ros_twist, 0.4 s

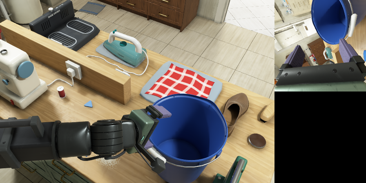R 507 465 413, 21 78 -59, -15 -57 -81, 94. Camera 688 106 995, -37 56 -74, 84 55 0

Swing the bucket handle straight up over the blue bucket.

twist: {linear: {x: 0.002, y: 0.001, z: -0.084}, angular: {x: -0.01, y: 0.00, z: 0.00}}
gripper: {position: 0.094}
